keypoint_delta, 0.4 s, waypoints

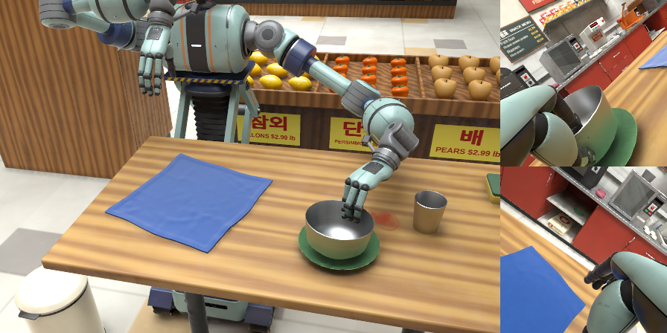R -240 436 1105, 0 100 0, -24 0 -97, 96, tips 15 -12 123, 21 106 124, 4 106 125, -13 107 122. L 196 665 826, -30 91 -30, 63 42 65, 0, tips 16 -37 124, 20 -50 125, 5 -49 124, -13 -50 121. Camera 717, -2 54 84, 100 4 0

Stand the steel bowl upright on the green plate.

R500500500 L500498500500499499500499499t500501500i500499500m500498499r500498500
